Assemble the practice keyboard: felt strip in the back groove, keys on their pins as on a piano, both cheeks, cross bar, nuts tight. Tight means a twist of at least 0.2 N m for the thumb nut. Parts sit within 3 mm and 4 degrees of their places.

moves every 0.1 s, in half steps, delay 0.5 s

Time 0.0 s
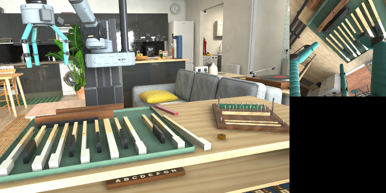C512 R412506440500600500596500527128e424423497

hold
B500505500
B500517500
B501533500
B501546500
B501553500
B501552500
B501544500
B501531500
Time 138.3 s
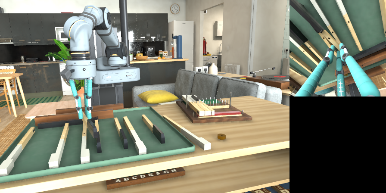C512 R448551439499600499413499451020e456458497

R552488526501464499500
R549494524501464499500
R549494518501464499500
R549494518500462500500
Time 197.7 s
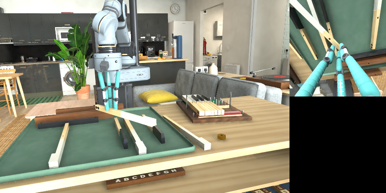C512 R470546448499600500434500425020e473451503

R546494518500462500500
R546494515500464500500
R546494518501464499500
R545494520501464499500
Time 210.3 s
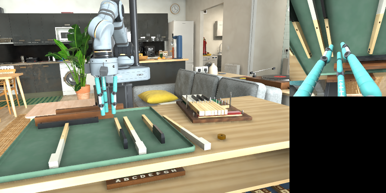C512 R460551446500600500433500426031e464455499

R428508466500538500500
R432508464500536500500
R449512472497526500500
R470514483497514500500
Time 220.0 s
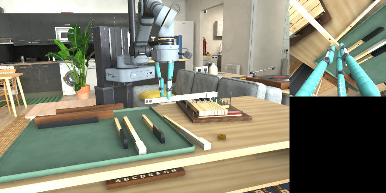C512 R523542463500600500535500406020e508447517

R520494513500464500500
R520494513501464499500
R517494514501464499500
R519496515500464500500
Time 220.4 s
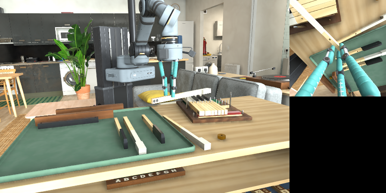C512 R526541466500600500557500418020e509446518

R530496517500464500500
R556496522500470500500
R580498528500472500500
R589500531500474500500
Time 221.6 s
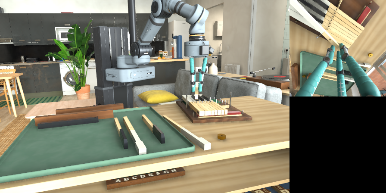C512 R559539479499600500598501481020e528449526

R527520503
R508526497
R501532499
R500530500
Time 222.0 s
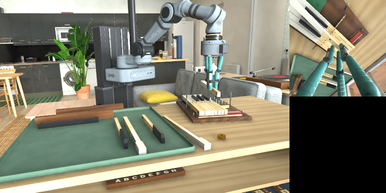C512 R578539485499600500600501501020e540457527

R500526503
R500520500
R499512499
hold
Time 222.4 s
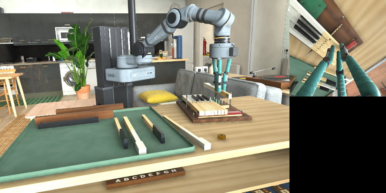C512 R584543486499600499600501505020e543460527

R500500500
hold
hold
R500500500
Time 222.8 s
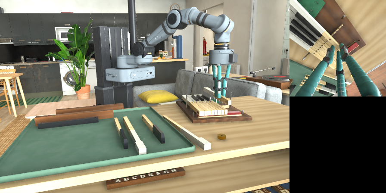C512 R584549486500600499600500505020e543461527

R499502501
hold
R499502501
hold
R497502500
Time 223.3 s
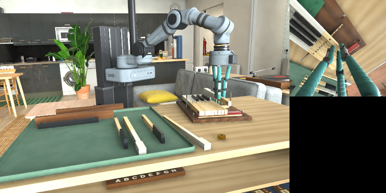C512 R584549486500600499600500505020e543461527

R497504500
R499506501
R500504500
R501504501
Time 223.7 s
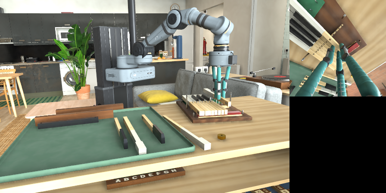C512 R583550486500600499600500505020e543461527

hold
R500502500
R500502500
R499502499
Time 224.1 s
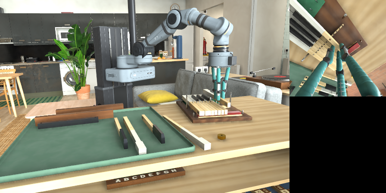C512 R583551486500600499600500505020e543461527

R500502500
hold
hold
hold
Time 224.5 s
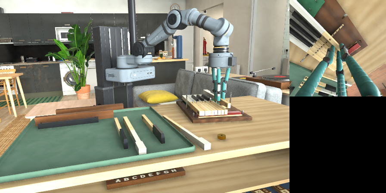C512 R583552486500600499600500505020e543461527

R500500500
R500504500497500500500
R500506500
R500506503494498500500
R499506501
R499506501497500500500
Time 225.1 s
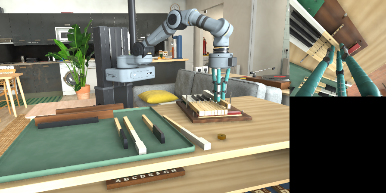C512 R583552486500600499600500505020e543462527

R500506500
R501504501
R501504501
R500504500
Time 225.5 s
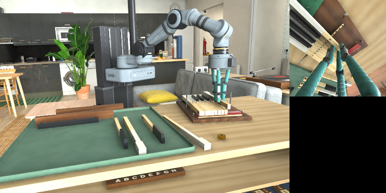C512 R583553487500600496600500506020e543460528

R500504500
hold
R501502501
R501502501
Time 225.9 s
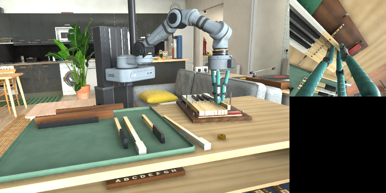C512 R583555487500600495600501506020e544460528

hold
hold
hold
R501500501500500500514
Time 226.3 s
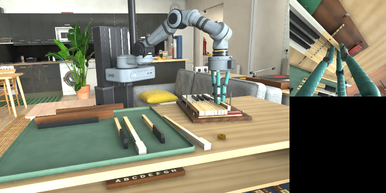C512 R583555487500600495600501506020e544461528

R501500501500500500511
hold
hold
hold
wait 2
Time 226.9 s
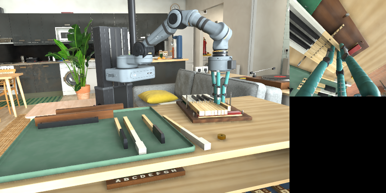C512 R583556487499600495600501506020e544461528

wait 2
R500496500
R499490499
R496486499500502500500
R486484495500506500500
R454484485501514499500
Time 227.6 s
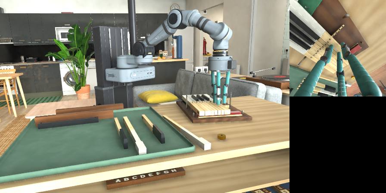C512 R584556487500600495600501506031e544461528

R423488474503524500500
R408490469503528500500
R410490471503528500500
R411488472504528498500
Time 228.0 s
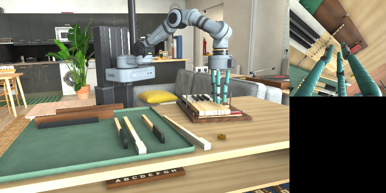C512 R583553487500600495600501505031e543459529

R410488471503530500500
R411492472504530501500
R420496475504530501500
R438498478503532500500
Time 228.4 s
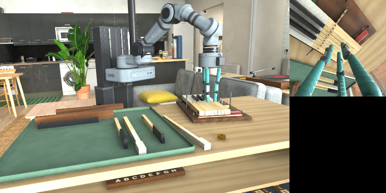C512 R566551481500600497599500487031e531452525

R456500483500534500500
R464502486499536501500
R468502487500538503500
R468502487501538501500
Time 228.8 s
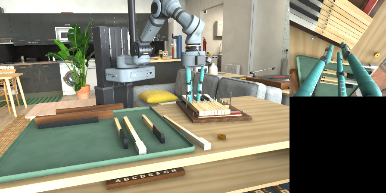C512 R547549476500600499594500465031e520448521

R466502487500538500500
R466502487500536500500
R467502486500536500500
R467502486500538500500
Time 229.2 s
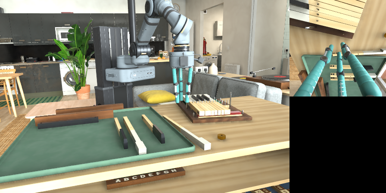C512 R538549472500600500583500444031e516447520

R467502486500538500500
R467500486499536501500
R465498484499536501500
R465500484500538500500
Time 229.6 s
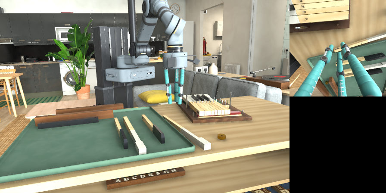C512 R530549469500600500561500421031e511448518

R465502484500538500500
R465502484500536500500
R465500484500536500500
R465500484500538500500
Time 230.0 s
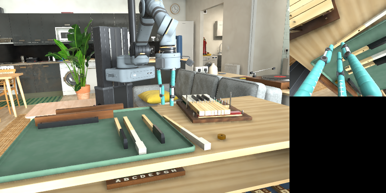C512 R523549466500600500539500408031e508448517

R467500486500538500500
R468502487501536501500
R467504486500536503500
R467504483499538501500
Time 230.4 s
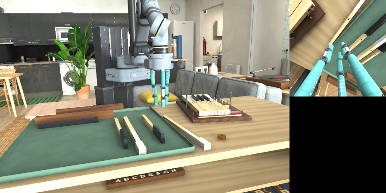C512 R514549463500600500508500400031e503449514

R467502486500538500500
R464502486500536500500
R464504486500536500500
R464504483500538500500
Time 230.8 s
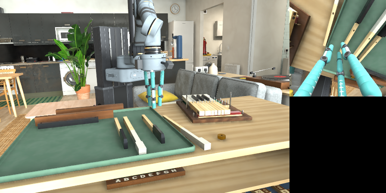C512 R507550460500600501479501402031e500451512

R465504484500538500500
R465504484499536501500
R464506486499536501500
R463508482500538500500
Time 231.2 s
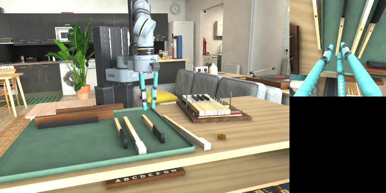C512 R500550457500600501456501410031e497452510

R458510475500538500500
R455510472500536500500
R457508473500536500500
R457508473497538500500
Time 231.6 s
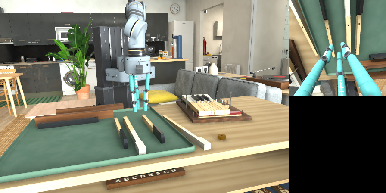C512 R492551453500600501429500429031e491455507

R458510475497536500500
R470512480500526500500
R483512486500514500500
R494512495499506501500
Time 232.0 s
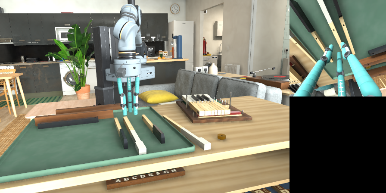C512 R482553448500600501412501452031e485460502

R500508500
R501504501
hold
hold
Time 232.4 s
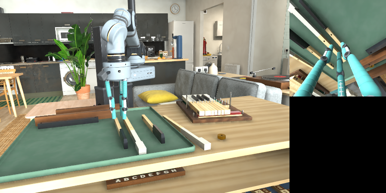C512 R474556443500600501404501474031e480465499

hold
R503504500
R503510500
R503516500
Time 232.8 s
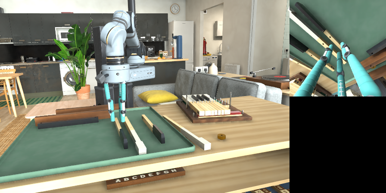C512 R474557443500600500403500475031e480466499

R501518499
R500518500
R500514500
R501510501
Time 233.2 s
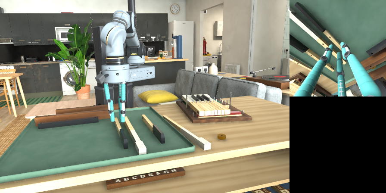C512 R474557443500600500403500475031e480466499

R499506501
R499504501
hold
hold
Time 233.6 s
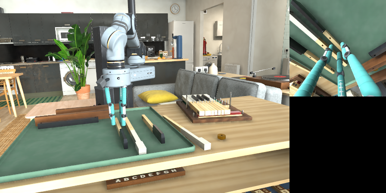C512 R474561443500600500403500475031e481468498

hold
R500500500500500500482
hold
hold
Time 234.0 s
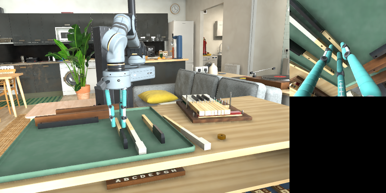C512 R474563443500600500403500475031e481468498

hold
hold
hold
hold
R500500500500500500490
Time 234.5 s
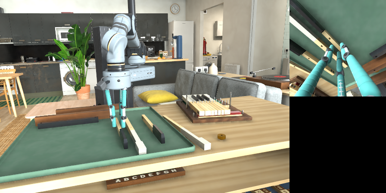C512 R475563443500600500403500475021e481468498

hold
hold
hold
hold
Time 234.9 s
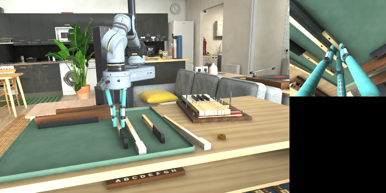C512 R474563443500600500403500475020e481468498

R500490500
R500478500
R500466500
R500460500500498500500
R512464508500488500500
R527472515501476499500
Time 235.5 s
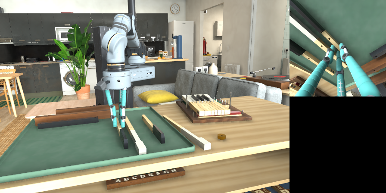C512 R475563443500600500403500475020e481468498

R536478520500468500500
R536482523500464500500
R535480521500462500500
R533476520503464500500
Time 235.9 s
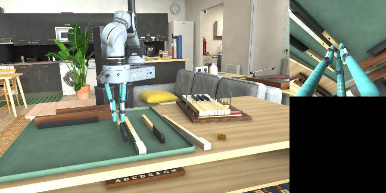C512 R475555444500600500404500474020e481463500

R535478521503464500500
R533482523500462500500
R535484524500462500500
R535484521501464499500
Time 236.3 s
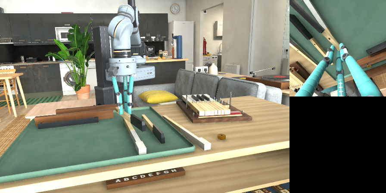C512 R482551448500600499413500450020e486457505

R535490516501464499500
R532496513500464500500
R532496513500464500500
R533494514500462500500
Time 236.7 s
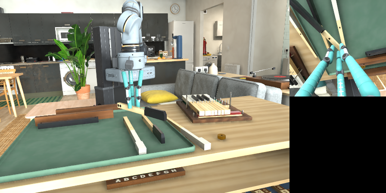C512 R489547452500600500428500430020e490453508

R530494514500464500500
R529496513501464499500
R530494512501462499500
R530494512500464500500
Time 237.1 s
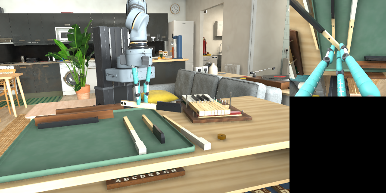C512 R497544456500600500454500411020e495450511

R532496513500464500500
R532496513500464500500
R532494513500462500500
R530494512500462500500
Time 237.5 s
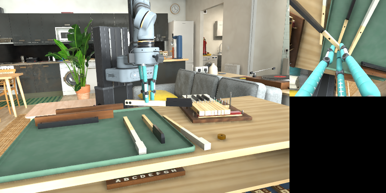C512 R504543459500600500481500402020e498448513

R530496512500464500500
R529496513500464500500
R530496512501464499500
R530494512501464499500
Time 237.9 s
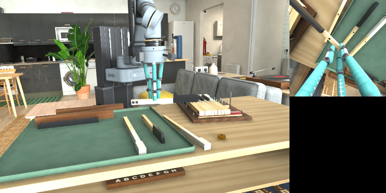C512 R510542461500600500505500400020e501447515

R530494512500464500500
R530494512500464500500
R532494513500464500500
R530494512500462500500
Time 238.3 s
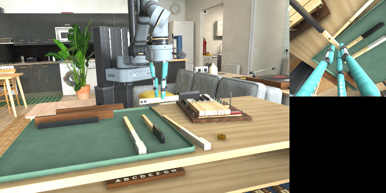C512 R518541464500600500537500407020e505446517

R533496512500462500500
R533498512500464500500
R537498513501466499500
R544494517501466499500
